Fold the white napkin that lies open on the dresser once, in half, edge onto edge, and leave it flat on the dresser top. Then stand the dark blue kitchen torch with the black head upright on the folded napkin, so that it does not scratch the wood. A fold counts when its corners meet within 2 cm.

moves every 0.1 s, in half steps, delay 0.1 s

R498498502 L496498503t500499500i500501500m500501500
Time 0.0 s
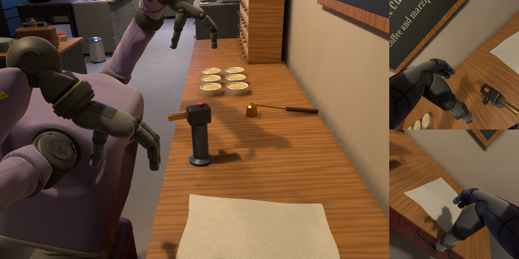C527 R466575369499600500600501495083t517489604i526592607m507592607e393579343 L496549464499600501400499505082t517511604i526408607m507408607e459540532

L494504511496498499500t500496501i500505500m500505500
L491516526487496498500
R496496503 L488528543477494498500t500494501i500505500m500505500
L483540558471492498500t500496501i500501500m500501500
L477548568467492496500t500490502i500505501m500502501
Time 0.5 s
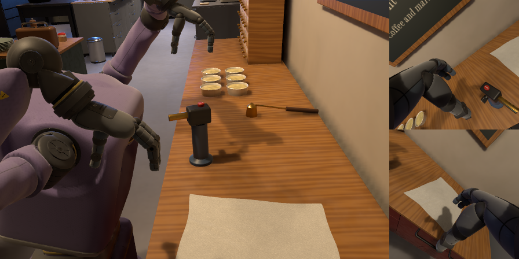C527 R466575369499600500600501495083t517489604i526592607m507592607e393579343 L494554470501599489400501501076t517505605i526414607m507414607e462541542

L475554570462492495500t500499500i500501500m500501500
L475556570462490495500t500494501i500505500m500503500e507546617
L477558568465490497500t500490501i500508500m500504500e497550611
L479564557465490497500t500502500i500500499m500499500e495556599
L484574542463490497500t500506499i500498500m500498500
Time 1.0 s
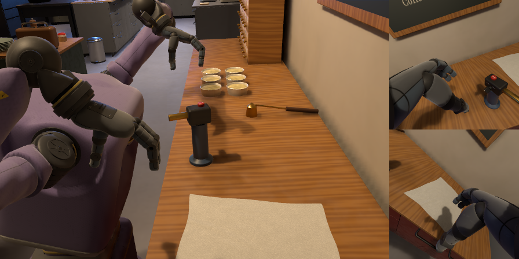C527 R466575369499600500600501495083t517489604i526592607m507592607e393580342 L489570487508590457401504491061t517496607i526419607m507419607e465552574

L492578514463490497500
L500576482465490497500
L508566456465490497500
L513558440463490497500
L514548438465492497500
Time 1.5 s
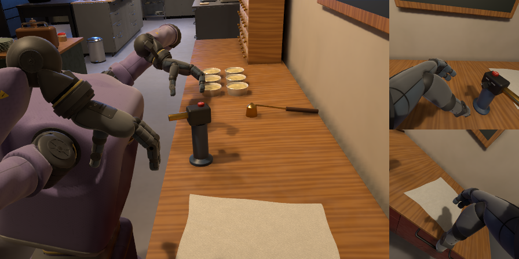C527 R466575369499600500600501495083t517489604i526592607m507592607e393580343 L489589483516570430402503480072t517503606i526416607m507416607e469566584

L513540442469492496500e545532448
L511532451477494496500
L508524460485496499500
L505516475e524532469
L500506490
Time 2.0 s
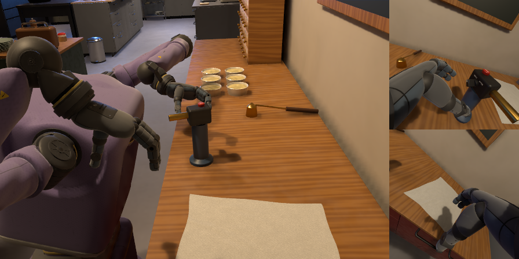C527 R466575369499600500600501495083t517489604i526592607m507592607e393580343 L492599469522553418403500474072t517503606i526416607m507416607e480574570

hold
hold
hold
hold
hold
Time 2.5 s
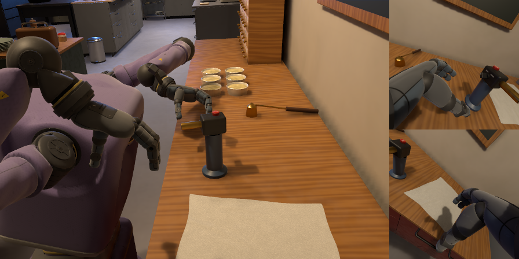C527 R466575369499600500600501495083t517489604i526592607m507592607e393580343 L493599468522553418403500474072t517503606i526416607m507416607e482577568

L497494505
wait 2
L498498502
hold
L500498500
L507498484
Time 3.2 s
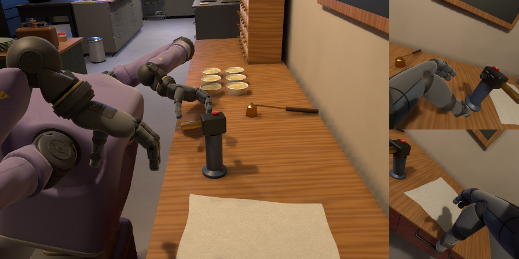C527 R466575369499600500600501495083t517489604i526592607m507592607e393580343 L493599468522553418403500474072t517503606i526416607m507416607e482576569

L515500464
L526504446e522524447
L532506433498498500500e526534434
L531514429
L525520432
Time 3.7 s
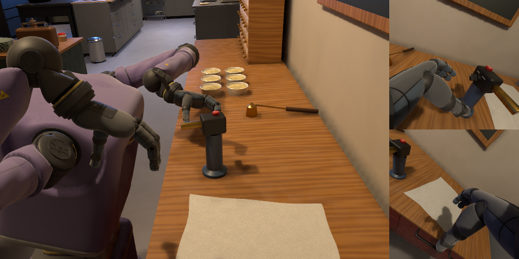C527 R466575369499600500600501495083t517489604i526592607m507592607e393579343 L499600455522553418404500474072t517503606i526416607m507416607e486580558

L521526441
L515524450
L509520464
L506514476
L502506489
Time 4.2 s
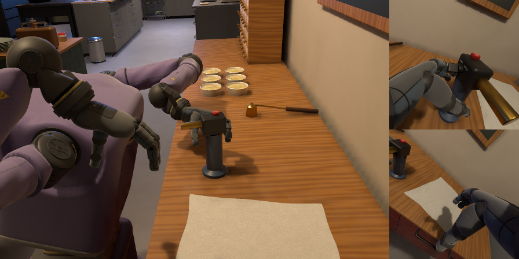C527 R466575369499600500600501495083t517489604i526592607m507592607e393579343 L504607441522553418404500474072t517503606i526416607m507416607e489586543

hold
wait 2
Lt500496500i500504500m500504500
hold
Li500504500m500504500
Lt500497500i500504500m500504500
